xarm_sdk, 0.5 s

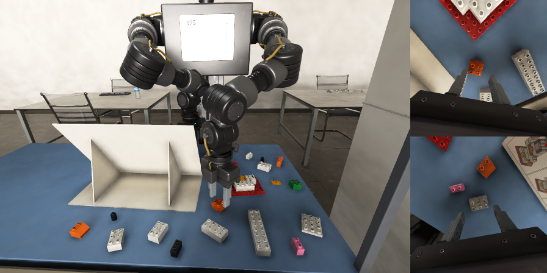R 221 -82 72, 0 0 -100, 79 -61 0, 62. L 541 16 50, 0 0 -100, 78 63 0, 46. Base. Camera 996 -26 436, -92 1 -38, 2 100 -2
right.set_servo_cartesian([220.7, -82.1, 72.5, 179.9, -0.1, 52.3])
right.set_gripper_position(481)
left.set_servo_cartesian([541.0, 15.9, 49.6, -179.9, -0.3, 128.9])
left.set_gripper_position(358)
base.move(0.0, 0.0, 0.0)

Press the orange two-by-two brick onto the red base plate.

right.set_servo_cartesian([220.7, -82.2, 72.4, 179.9, -0.2, 52.3])
left.set_servo_cartesian([539.6, 4.5, 42.7, -180.3, 0.0, 128.9])
